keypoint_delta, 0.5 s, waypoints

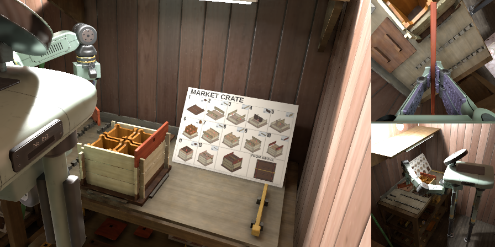R -335 433 1115, 0 100 0, -86 0 -52, 8. Base. Camera 663, 2 41 91, 100 -6 0

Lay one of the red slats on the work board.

R478527598484500504511500499 B500500500
